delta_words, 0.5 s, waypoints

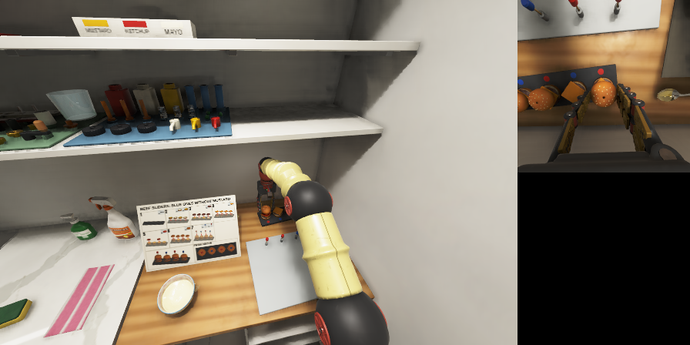R 42 717 683, 0 100 -1, -98 0 -19, 55. Base. Camera 807, 0 57 82, 100 0 0

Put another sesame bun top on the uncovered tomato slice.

R down 12 away 6 tipaway 1 close 3 B500500500
